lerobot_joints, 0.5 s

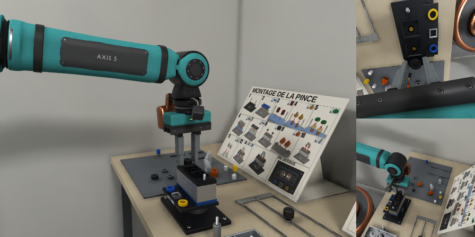R joints 7 -4 102 0 82 -93, 611 -72 121, 1 0 -100, -100 8 -1, 30. Camera 221 -653 364, 52 83 -19, 85 -53 -1
{"j1.pos": 7.4, "j2.pos": -4.2, "j3.pos": 102.0, "j4.pos": -0.1, "j5.pos": 81.8, "j6.pos": -93.0, "grip.pos": 28}

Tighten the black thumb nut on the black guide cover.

{"j1.pos": 7.6, "j2.pos": -4.1, "j3.pos": 101.8, "j4.pos": 0.2, "j5.pos": 82.3, "j6.pos": -161.8, "grip.pos": 28}
